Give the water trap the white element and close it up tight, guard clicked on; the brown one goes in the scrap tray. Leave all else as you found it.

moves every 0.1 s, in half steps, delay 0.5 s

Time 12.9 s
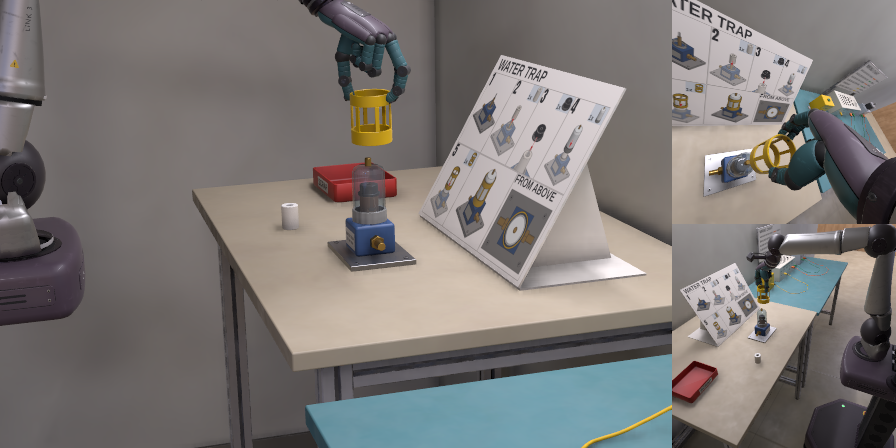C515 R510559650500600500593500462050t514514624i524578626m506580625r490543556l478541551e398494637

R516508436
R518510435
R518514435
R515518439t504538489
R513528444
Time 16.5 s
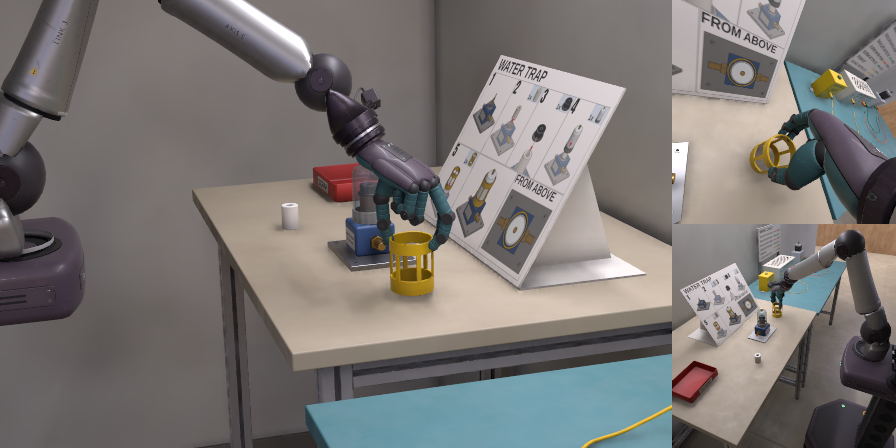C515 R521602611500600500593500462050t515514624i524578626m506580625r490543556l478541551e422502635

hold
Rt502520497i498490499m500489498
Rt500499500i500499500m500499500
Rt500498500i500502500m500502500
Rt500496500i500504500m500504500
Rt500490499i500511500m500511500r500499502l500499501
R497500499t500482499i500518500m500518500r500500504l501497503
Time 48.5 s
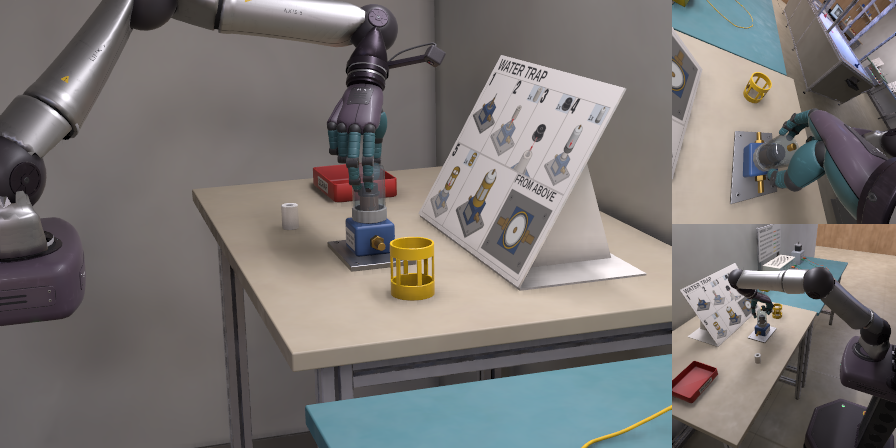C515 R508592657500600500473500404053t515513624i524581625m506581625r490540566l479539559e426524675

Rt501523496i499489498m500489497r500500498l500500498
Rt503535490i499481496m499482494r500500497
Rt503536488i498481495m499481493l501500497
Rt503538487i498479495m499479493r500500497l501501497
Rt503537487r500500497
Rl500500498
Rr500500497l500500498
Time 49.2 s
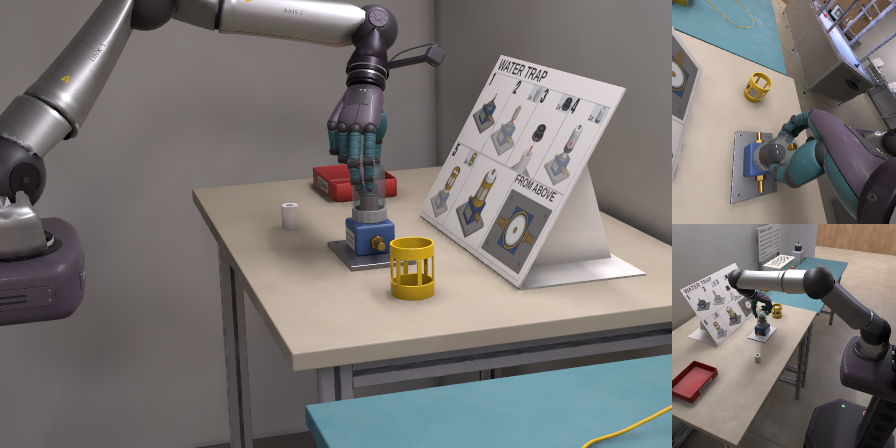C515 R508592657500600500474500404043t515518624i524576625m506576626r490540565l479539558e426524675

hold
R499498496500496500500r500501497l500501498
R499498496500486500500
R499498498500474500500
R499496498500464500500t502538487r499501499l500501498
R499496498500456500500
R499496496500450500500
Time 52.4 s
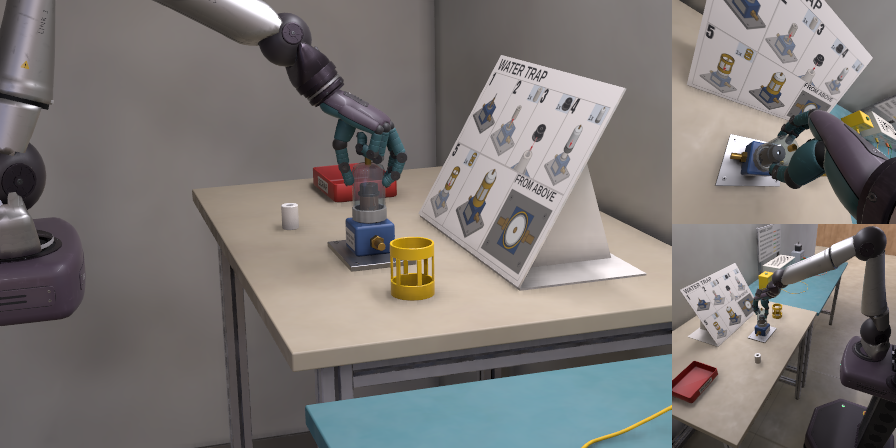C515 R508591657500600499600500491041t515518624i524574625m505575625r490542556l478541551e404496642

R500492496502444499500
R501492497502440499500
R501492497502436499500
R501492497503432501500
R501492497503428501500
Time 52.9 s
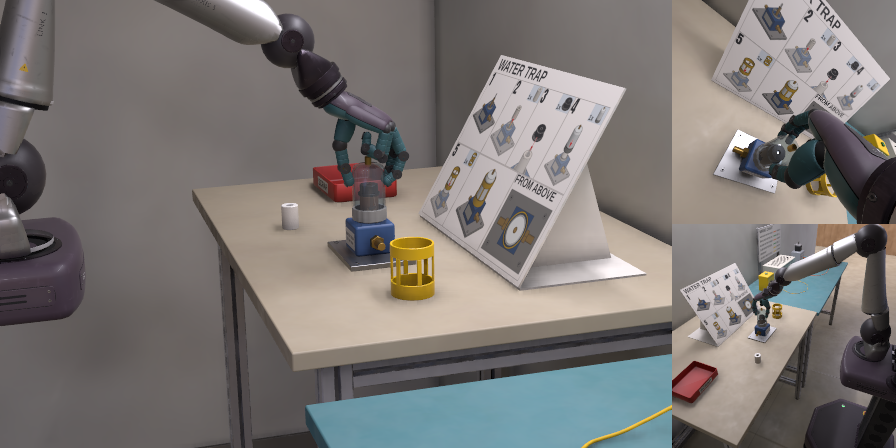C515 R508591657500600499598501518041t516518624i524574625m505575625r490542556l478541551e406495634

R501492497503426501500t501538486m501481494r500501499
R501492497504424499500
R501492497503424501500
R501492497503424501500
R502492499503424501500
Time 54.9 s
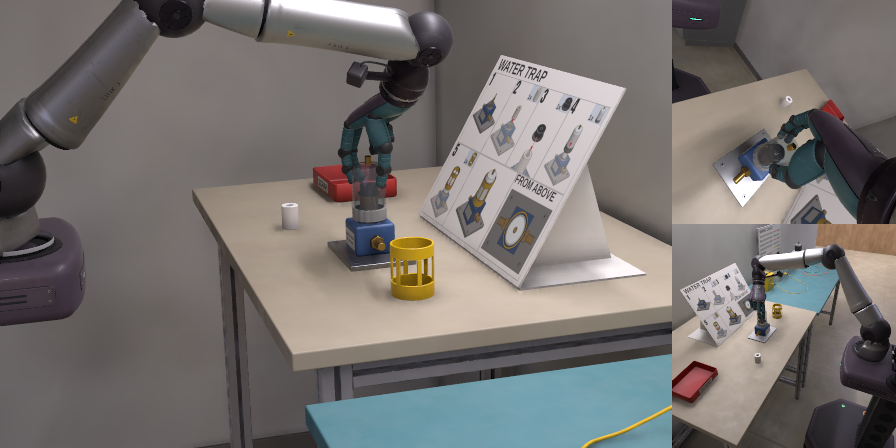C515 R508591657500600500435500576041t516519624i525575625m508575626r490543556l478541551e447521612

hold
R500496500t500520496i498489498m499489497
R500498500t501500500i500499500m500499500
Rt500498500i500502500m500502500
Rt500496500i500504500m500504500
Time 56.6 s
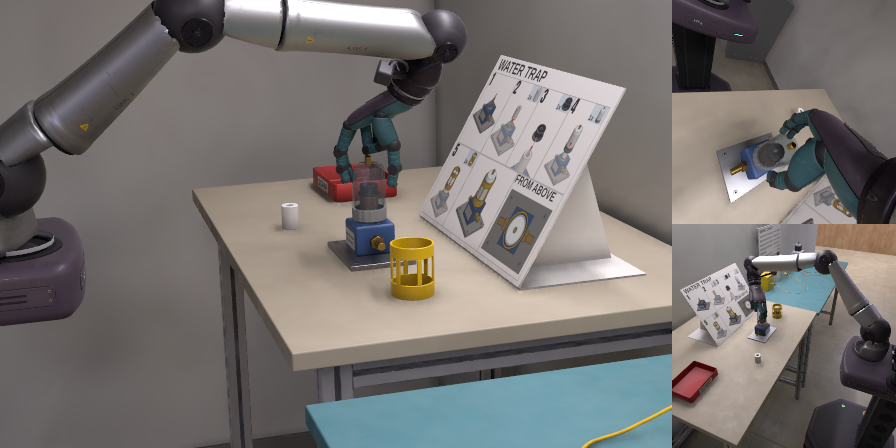C515 R509591657500600500418500558061t515509624i524585626m507585625r490540562l478539556e451526616

R497498499500518500500
R497498499500538500500
R499498496500556500500
R497498497500566500500
R497498499500574500500
R497498499500580500500
R497498499501588497500
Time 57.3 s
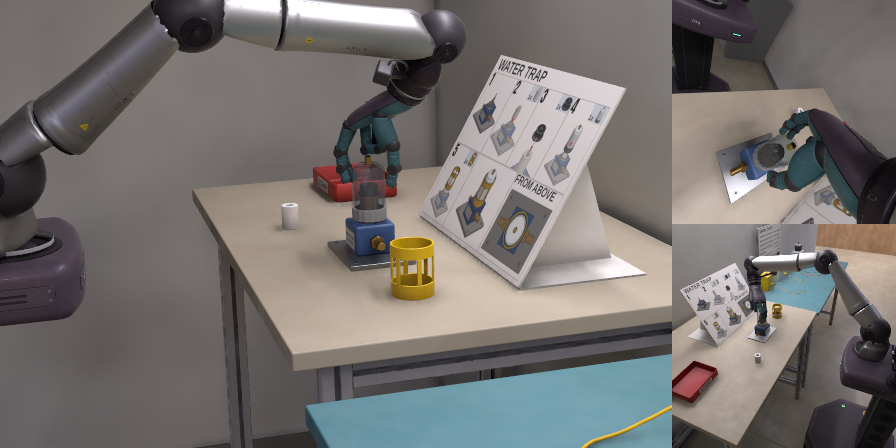C515 R508591657500600500420500560061t515509624i524584626m507584625r490540566l478539559e451526615

R497498499501594497500
R497498499499600498500
R497498499500604500500
R497498499500608500500
R497498499501610497500
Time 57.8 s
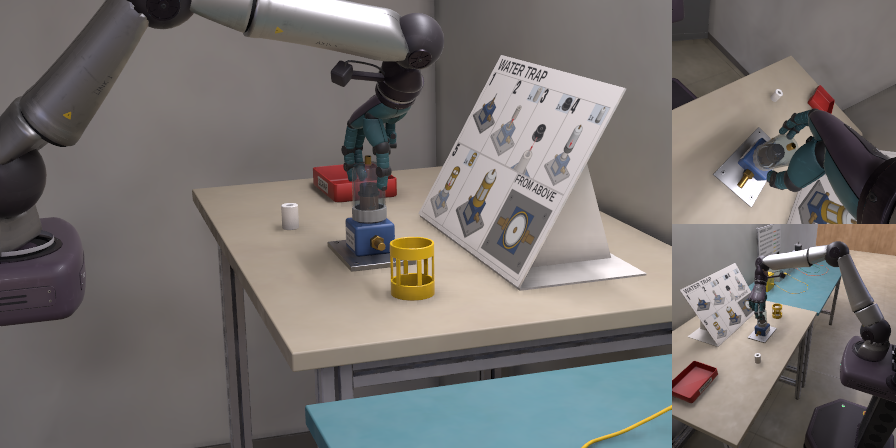C515 R508591657499600499460500592061t515509624i524584626m507584625r490540566l478539559e442516610

R497498499499608498500
R497498499499604498500
R498496501499596498500
R498496501499588498500
R499496503499580498500
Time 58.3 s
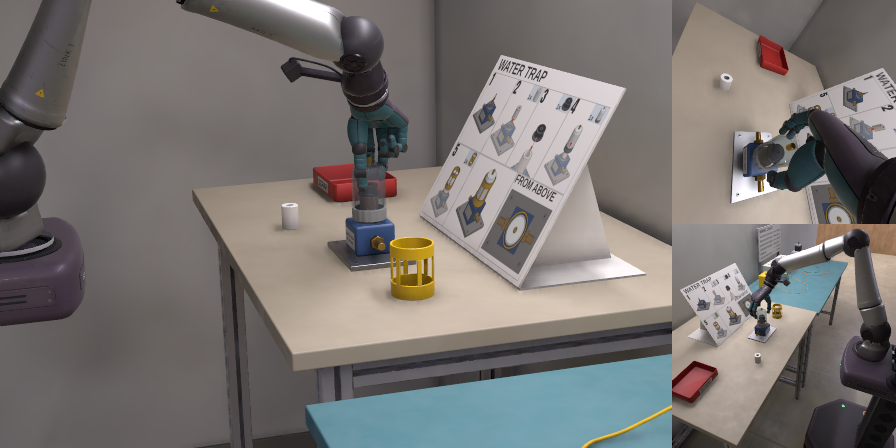C515 R508591657499600500537501593061t515509624i524584626m507584625r490540566l479539559e424503612

R499498503497576499500
R499496503497576499500
R498496501497576499500
R499496498497582499500e484518598
R501498497496594500500
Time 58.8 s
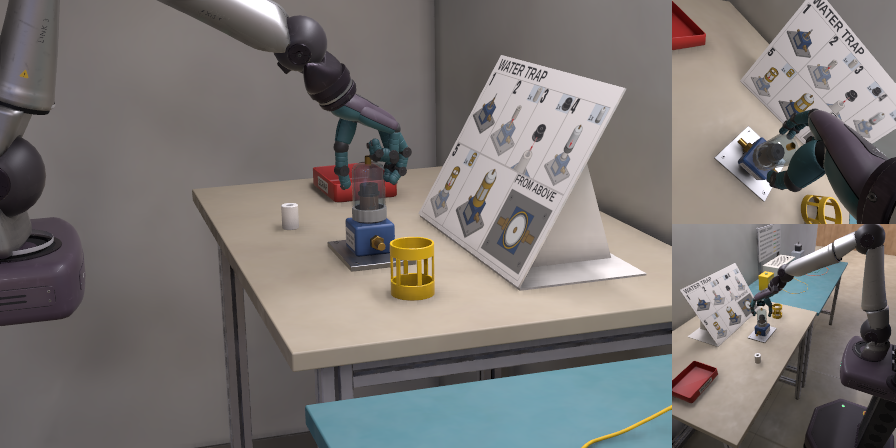C515 R508591657499600501592501539061t515509624i524584626m507584625r490540566l479539559e409496626

R500498500496606500500
R500496500496610500500
R498496501496608500500
R497496499496604500500
R498498501498598501500
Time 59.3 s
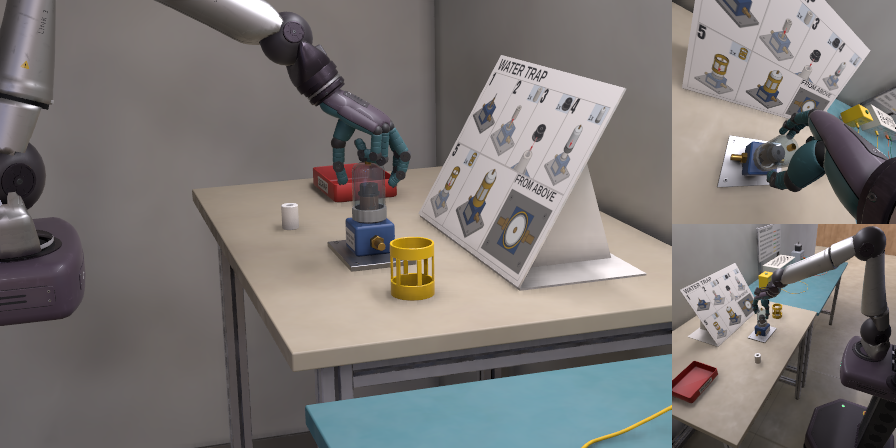C515 R508591657499600502598501480061t515509624i524584626m507584625r490540566l479539559e404497645

R498498501498592501500
R499498498499586503500
R497498499499580503500
R497498499499572503500
R497500499499564503500
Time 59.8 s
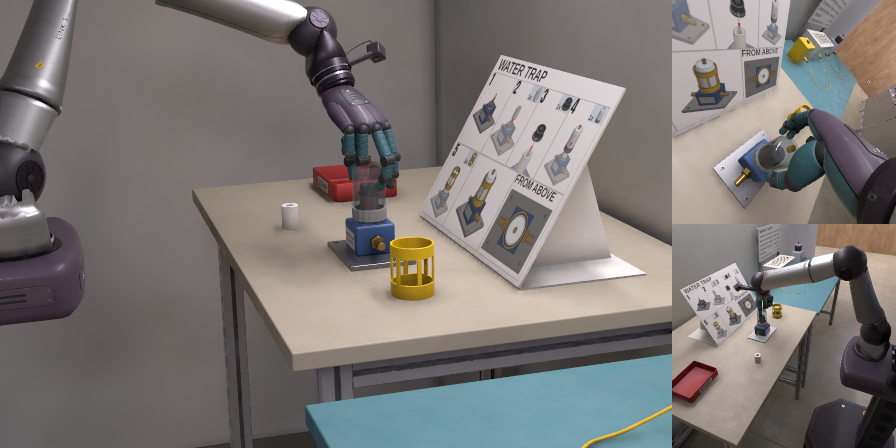C515 R509591657500600501552500414061t515509624i524584626m507584625r490540566l479539559e409508667

R497500499501550502500
R497500499501530502500
hold
hold
R499498498500500500500
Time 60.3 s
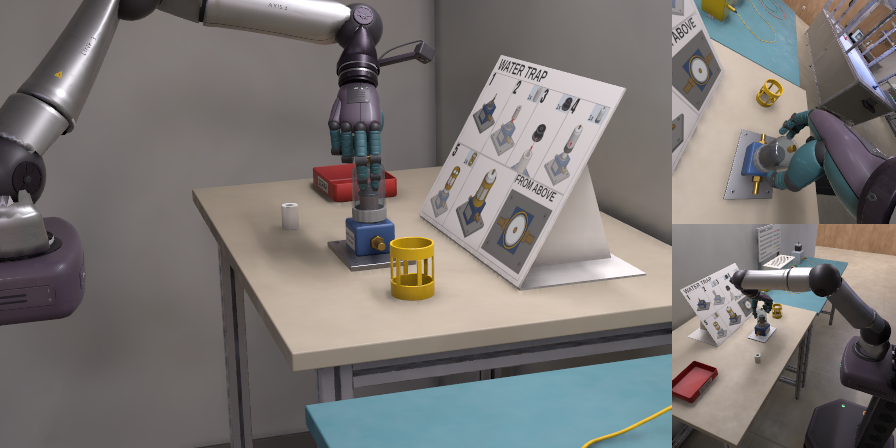C515 R509591657501600500488500401061t515509624i524584626m507584625r490540566l479539559e422521676

hold
Rt500506500i499495500m500495500
hold
Rm500495500
Rt500504500i500495500m500495500
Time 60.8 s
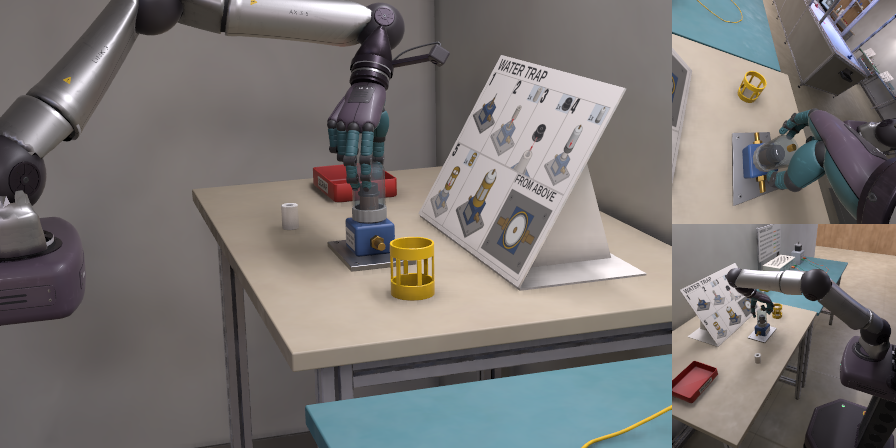C515 R508591657500600500466500406061t515509624i524584626m507584625r490540566l479539559e428526676

Rt500504500i500495500m500495500
Ri500495500m500495500
Rt500499500i500498500m500501500
Rt501511499i500494499m500495499r500500499l500500499
Rt502526494i499488497m499488496r500500497l500500497
Rt503538488i498481495m499481494l501500497
Rr500500497
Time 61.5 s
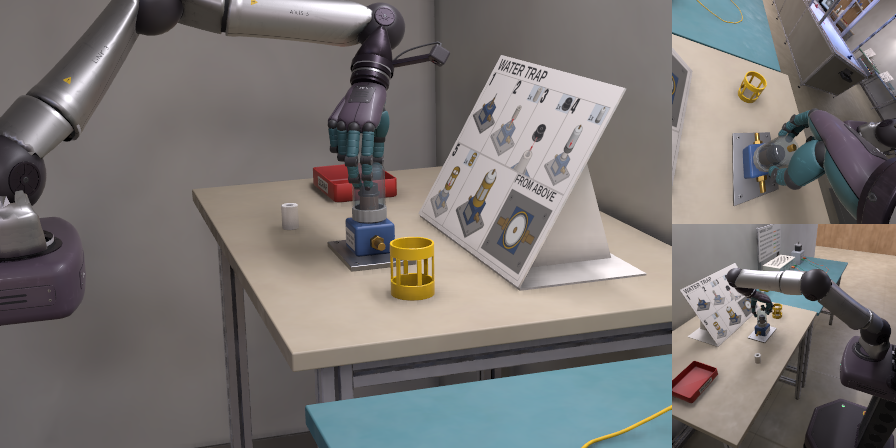C515 R508591657500600500466500406046t515516624i523577626m507577625r490540566l479539559e428526676

Rt503537488i498480495m500480494r500500497l501501498
Rl501501498
Rr500500497l500500498
Rr500500497l500500498
hold
R499498496500496500500t504537487r500501497l500501498
R497498499500484500500
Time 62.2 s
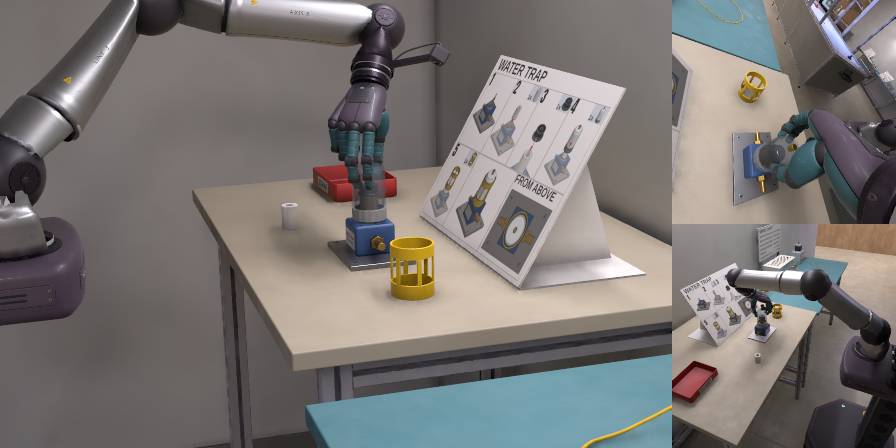C515 R509591657500600500466500406041t515519624i524575625m506576625r490540562l479540556e428526676

R497498499500472500500
R497498499500460500500i497480495r499501499l500501499
R499498498500454500500
R499498498500448500500
R499498498500442500500t502537487r500502499
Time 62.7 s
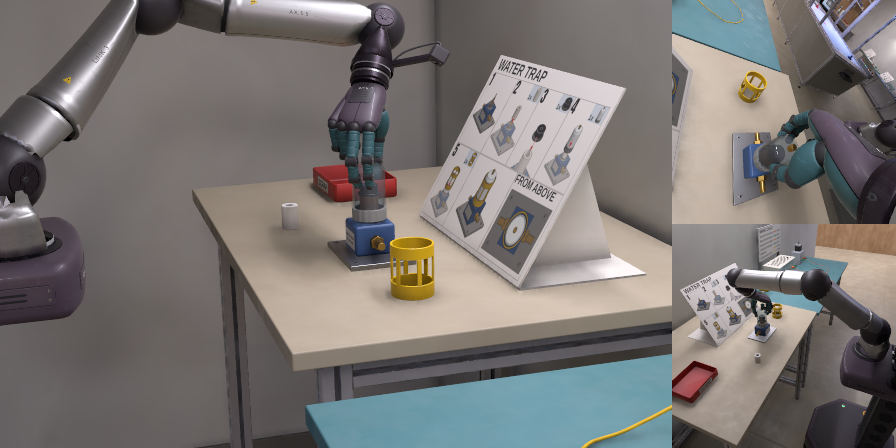C515 R508591657500600500467500406041t515519624i524574625m506576625r491541558l479540553e428526676

R497496499500438500500
R497496499499434498500
R499498496499430498500
R499496496500428500500
R499496496500426500500
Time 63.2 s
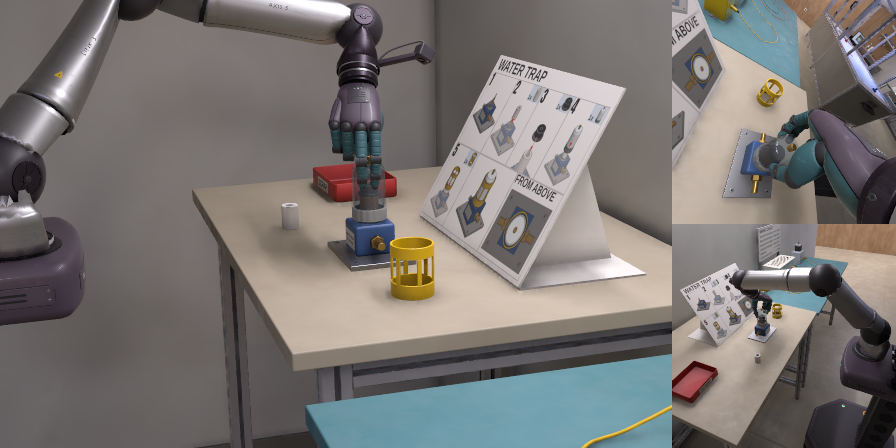C515 R508591657500600500500500400041t516519624i524575625m506576625r490542557l478542552e421520675

R499496496500426500500
R497496497501426497500
R499496496502428499500
R499496496502430499500
R499496496500434500500
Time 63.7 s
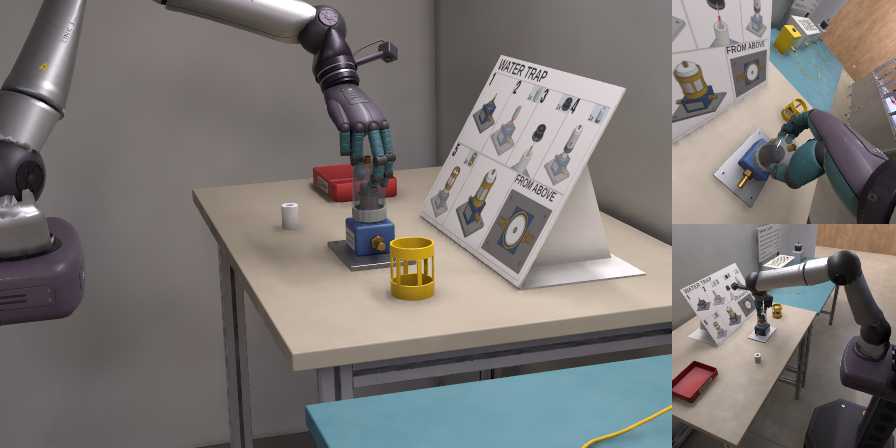C515 R508591657499600500551500414041t516519624i524575625m506575625r490543556l478542551e410510669

R499496496499438498500
R499496496501442497500
R499494496502446499500t501537487
R500494496502452499500
R500494496500458500500
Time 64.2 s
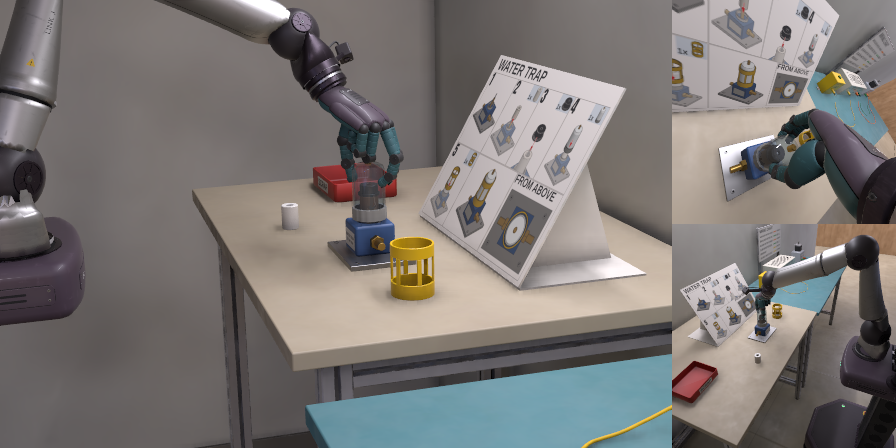C515 R508591657499600500589501455041t516519624i524574625m506575625r490543556l478542551e404500656

R500494496502466499500
hold
R500494496502492499500
hold
hold
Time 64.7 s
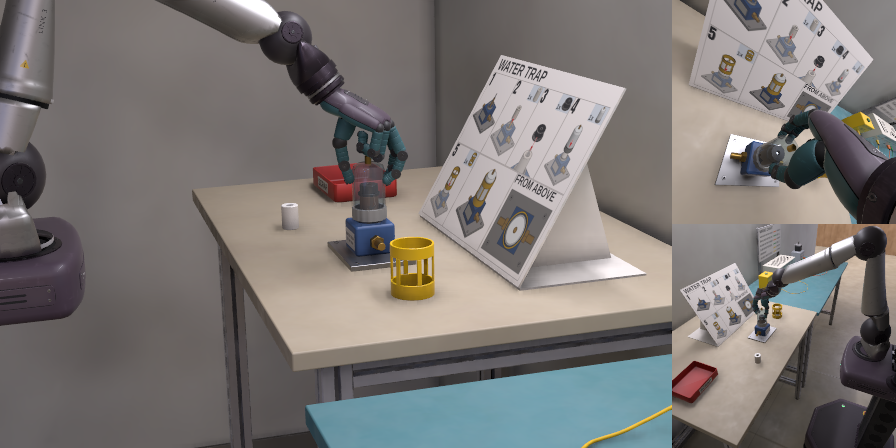C515 R508591657500600499600500496041t516519624i524574625m506575625r490543556l478542551e404496642

R500494496503488501500
R500494496501476502500t500537487
R500494496500464500500
R500494496502458499500
R500494496502452499500
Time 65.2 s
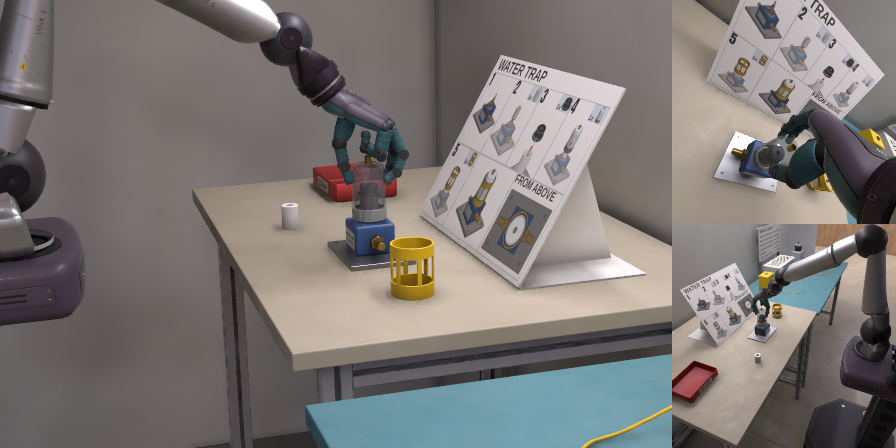C515 R508591657500600499600500509041t516519624i524574625m506575625r490543556l478542551e405495637

R500496496503446501500
R500494496501442502500
R503494497503438501500
R501494497502432499500
R501494497502430499500
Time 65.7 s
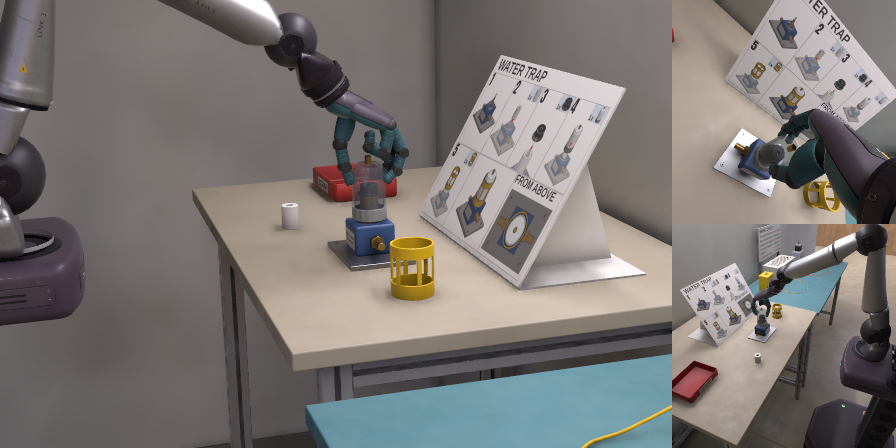C515 R508591657500600499595500531041t516519624i524574625m506575625r490543556l478542551e407495631

R501494497503426501500
R503494497503426501500
R503494497503424501500
R501494497503424501500t499537487
R501494497503422501500
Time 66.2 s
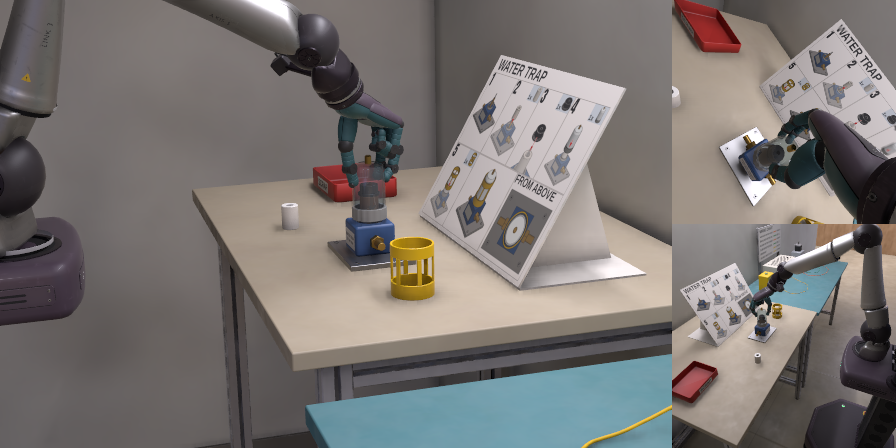C515 R508591657500600499570501571041t516519624i524574625m506575625r490543556l478542551e414497620

R503494497501424502500
R504494499501426502500
R502494499501428502500
R502494499501430502500
R502494499500432500500
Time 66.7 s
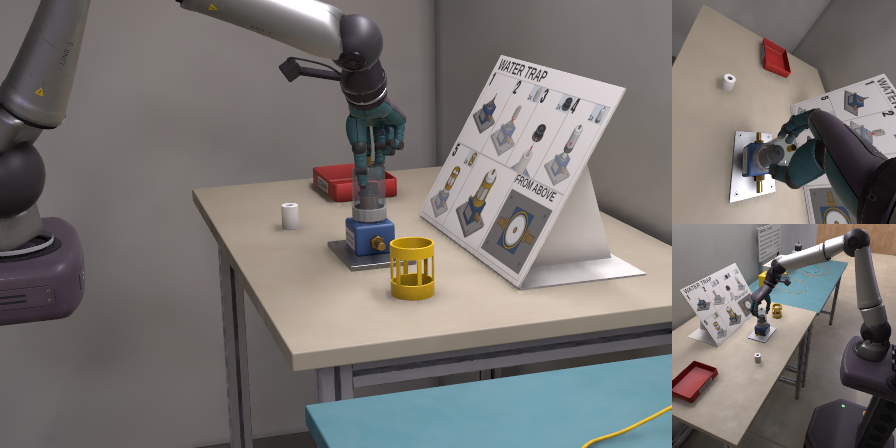C515 R508591657500600500519500598041t516519624i524574625m506575625r490543556l478542551e426504612

R502494499500436500500
R501494497501440502500
R502494499501446502500
R502494499501450502500
R500494500500456500500
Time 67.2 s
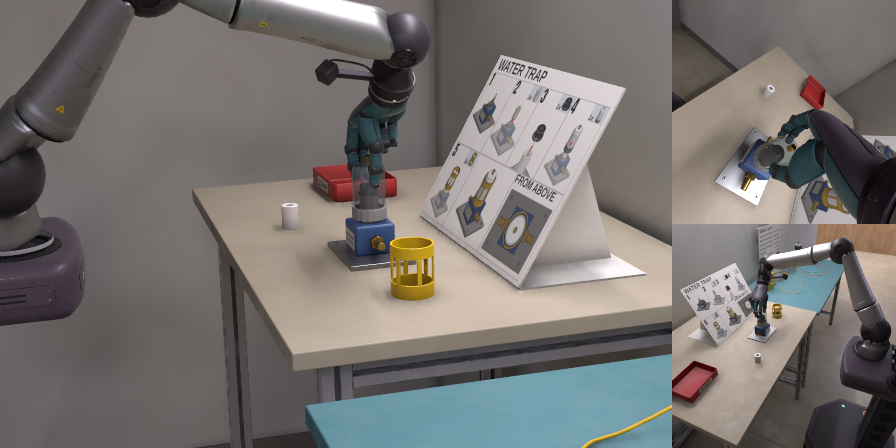C515 R508591657500600500463500593041t516519624i524575625m506575625r490543556l478542551e439514609

R500494500500462500500
R500494500500476500500
hold
hold
hold
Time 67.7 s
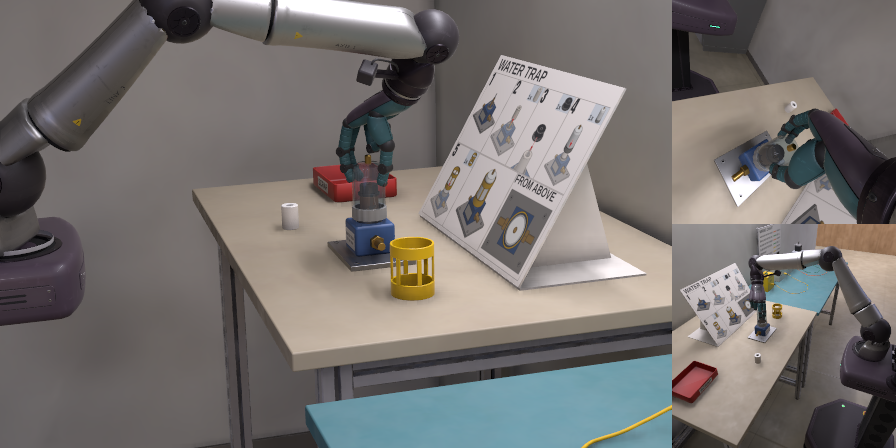C515 R508591657500600500427500568041t515519624i524575625m506576625r490543556l478542551e448523613

R500496500t499519496i498489498m501490497
R500500500t501500500i500499500m500499500
Rt500498500i500502500m500502500
R500500500498500501500t500496500i500504500m500504500
Rt499489500i499510500m500510500r500499502l500499501
Ri499511500m500511500r500500504l500498504
Rt500494500i499507500m500505500r500497505l500499503
Rt500499500i500500499m500499500r500498507l501499505
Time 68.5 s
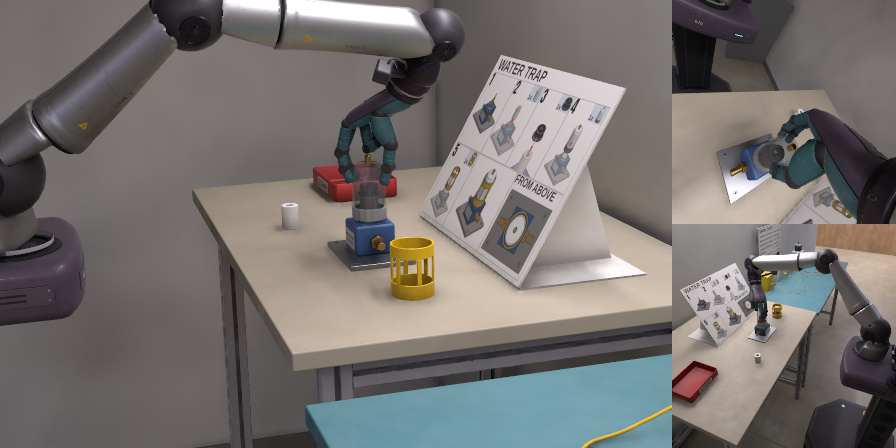C515 R508591657500600501418500558043t515519624i524576625m506577626r490543556l478542551e451526615

Rt500501500i500497500l501499504
Rt500501500r500500504l501499504
Rr500500502l500500502
hold
Rr500500501l500500501
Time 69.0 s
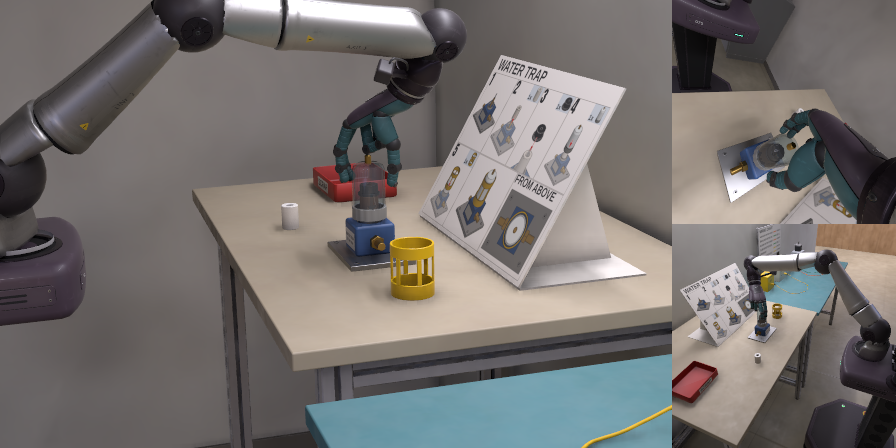C515 R508591657500600500418500558065t515508624i524588626m506588626r490542559l478540554e451526616

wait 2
R497498499500520500500
R497498499500540500500
R497498497500556500500
R497498499502566499500
R497498499502574499500
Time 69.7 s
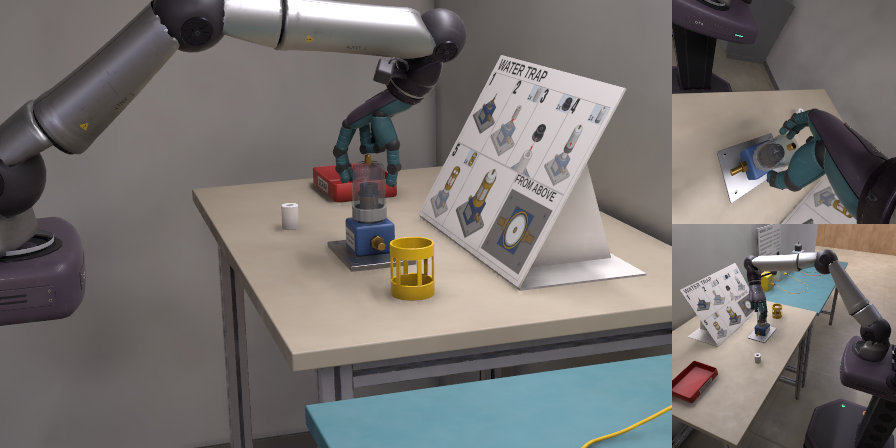C515 R508591657500600500418500558061t515509624i524585626m506585626r490540566l479539559e451526616

R499498498500580500500
R497498499500588500500
R498498501499594498500e424438503
R497498499499600498500
R497498499501604497500
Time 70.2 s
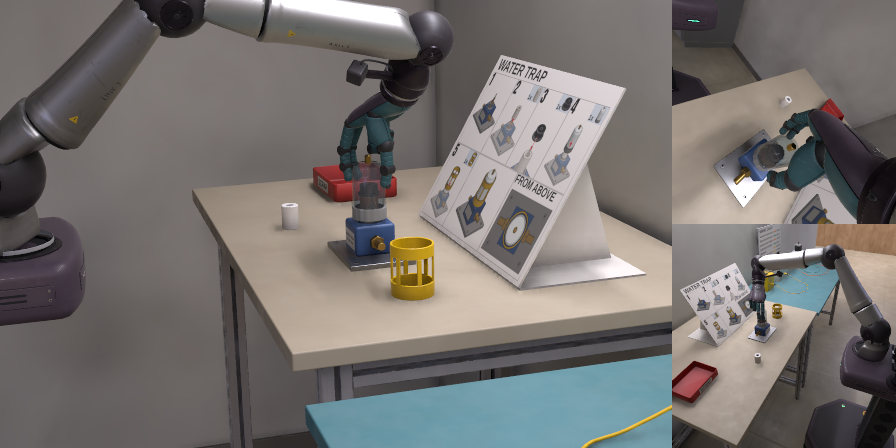C515 R508591657500600500444500583061t515509624i524585626m506585626r490540566l479539560e446521612

R497498499501608497500
R497498499499612498500
R497498499499608498500
R498498501499602498500
R500498500499594498500
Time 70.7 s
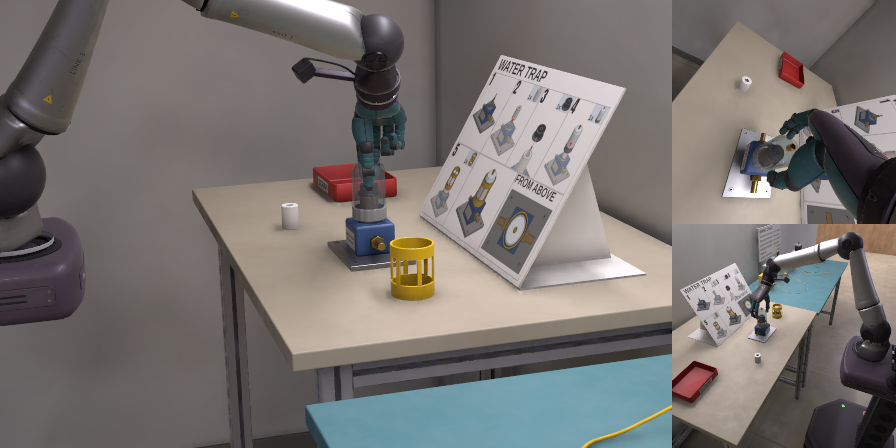C515 R508591657499600499512501599061t515509624i524585626m506585626r490540566l479539560e431508610

R498496501499584498500
R498496501499578498500
R498498501499576498500
R501498502497578499500
R501498502497578499500
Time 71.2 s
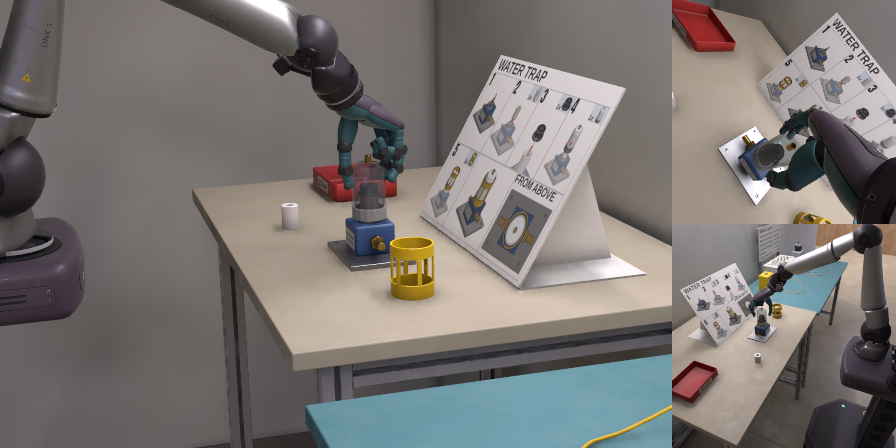C515 R508591657499600500582501558061t515509624i524585626m506585626r490540566l479539560e414497620

R500496500497584499500
R499496498497596499500e492530610
R499496498496606500500
R500496500496610500500
R500496500496608500500
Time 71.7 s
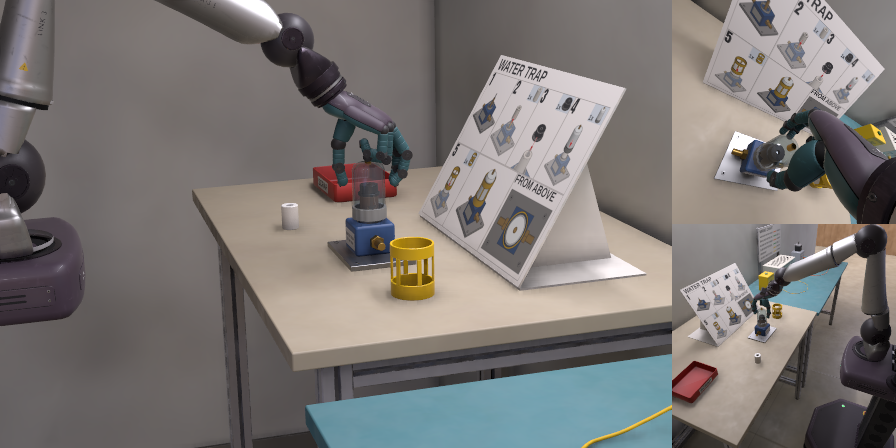C515 R508591657499600501600501499061t515509624i524585626m506585626r490540566l479539560e406496637

R498496501498604501500
R498498501498600501500
R497500499498594501500
R497500499497586503500
R497500499499578503500
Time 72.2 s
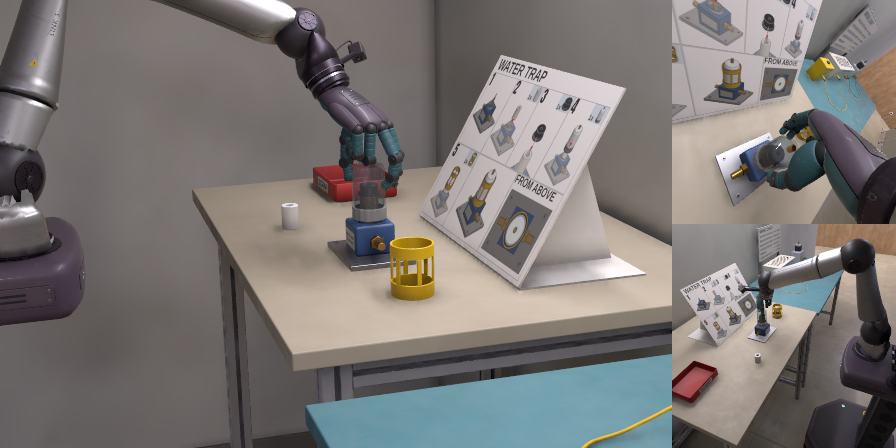C515 R509591657500600501571501430061t515509624i524585626m506585626r490540566l479539560e405502659

R497498499499572503500
R496498500499564503500
R496498500501550502500
R497500499501530502500
hold
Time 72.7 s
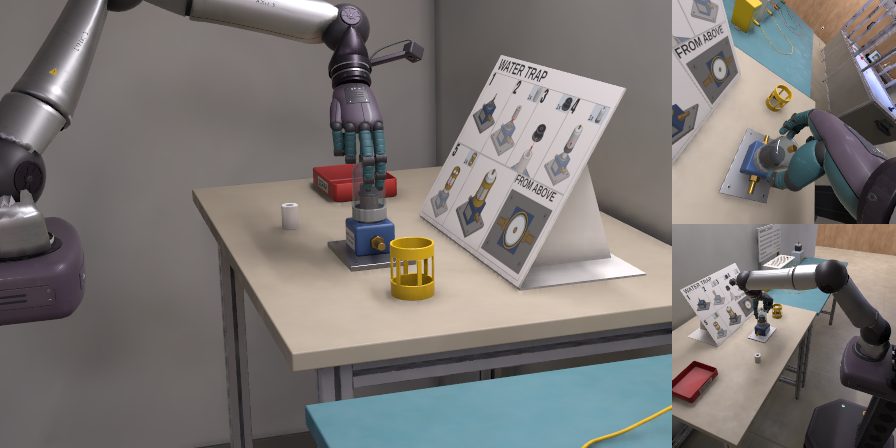C515 R509591657501600500505500400061t515509624i524585626m506585626r490540566l479539560e417516674

hold
R497498499
hold
Rt500505500i500496500m500495499
hold
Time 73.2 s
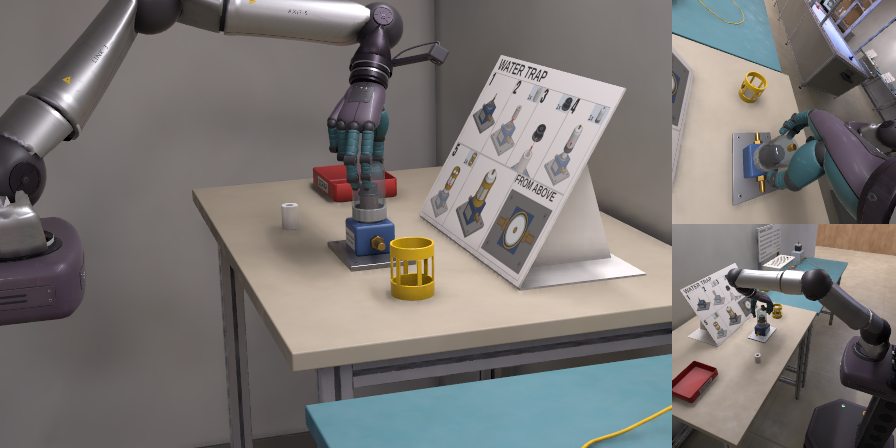C515 R508591657500600500466500406061t515509624i524585626m506585626r490540566l479539560e428525676

Rt500505500i500496500m500495500
Rt500504500i500495500m500495500
Rt500504500i500495500m500495500
Rt500504500i500495500m500495500
Rt500504500i500494500m500495500
Rt500499500i500498500m500501500
Rt501511498i499494499m500495498r500500499l500500499
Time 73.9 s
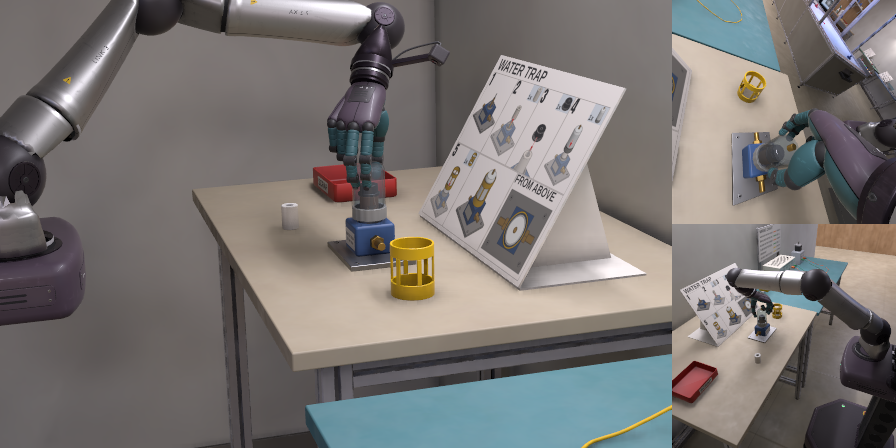C515 R508591657500600500466500406052t515513624i524581626m506580625r490540566l479539560e428526676

Rt502526494i499488497m500488496r500500497l500500497
Rt503539488i498481495m499481494l501500497
Rt503537488r500500497
Rt503538488i498480495m499480494r500500497l501501498
Rl501501498
Rt502536488m500481494r500500497l500500498
Rt501528493i498485497m501486496r500500497l500500498
